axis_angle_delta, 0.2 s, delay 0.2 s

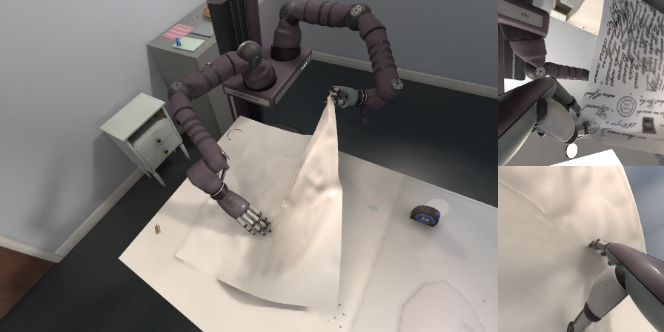R 340 -754 906, -2 0 -100, 100 1 -2, 114, tips 6 -40 127, 26 152 117, 4 168 119, -17 156 116, -36 128 105. L 467 -306 1136, -15 -83 54, 97 -2 24, 0, tips 13 -34 140, 16 -43 142, 7 -38 65, -9 -36 58, -23 -35 52. Camera 664 -994 1754, -40 42 -81, 83 54 -13

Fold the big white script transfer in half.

right position: -0.1 0.3 4.1; rotation: 0.13 -0.22 -0.97 8.0; thumb: 1.2 -0.3 0.0; index: 0.0 0.1 0.0; middle: 0.0 0.0 0.0; ring: 0.0 0.0 0.0; little: 0.0 -0.1 0.1
left position: 0.0 0.1 0.0; thumb: 0.2 -1.0 -0.3; index: 0.1 1.0 -0.5; middle: 0.0 0.0 0.0; ring: 0.0 0.0 0.0; little: 0.0 0.0 0.1
